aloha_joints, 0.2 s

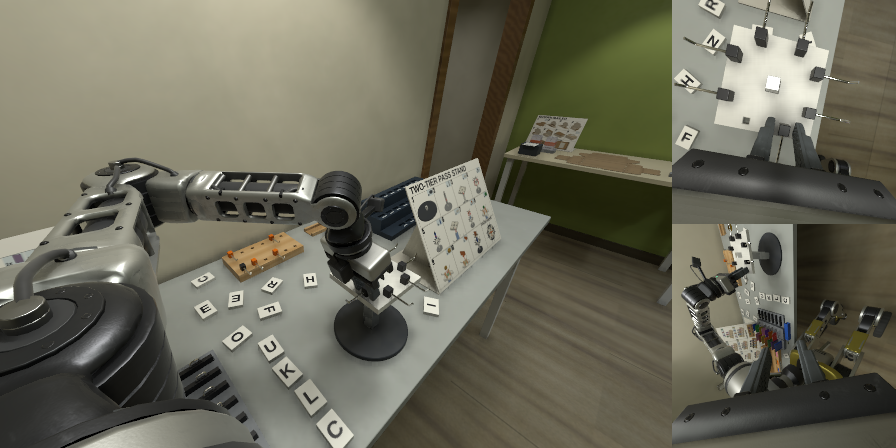R joints 128 63 -102 120 -31 70 40, 304 -107 1132, -17 68 -71, 18 -68 -71, 36. L joints 86 81 -85 130 75 -78 50, 390 306 934, 34 -1 -94, -1 -100 0, 26. Torso joints 374. Base. Head 48 29. Camera 101 68 1274, 58 65 -49, 74 -67 0
[1.498, 1.414, -1.485, 2.277, 1.306, -1.358, 0.878, 0.23, 2.236, 1.094, -1.787, 2.090, -0.539, 1.213, 0.695, 0.33, 0.374, 0.000, 0.000, 0.000, 0.839, 0.507]

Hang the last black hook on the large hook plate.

[1.521, 1.420, -1.462, 2.277, 1.339, -1.391, 0.874, 0.23, 2.236, 1.094, -1.787, 2.090, -0.539, 1.213, 0.695, 0.33, 0.374, 0.000, 0.000, 0.000, 0.839, 0.507]
